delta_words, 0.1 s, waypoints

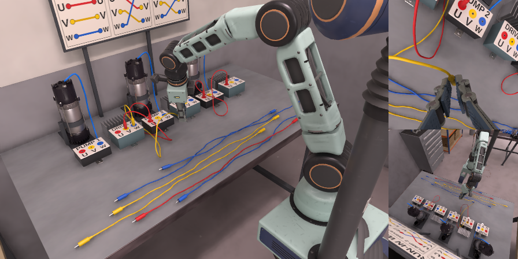R -66 577 939, 2 94 34, 9 -34 93, 11. Base. Camera 715, -2 56 83, 100 4 0

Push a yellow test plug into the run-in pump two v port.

R left 44 up 9 near 10 cw 7 tipleft 11 close 11 B499501499
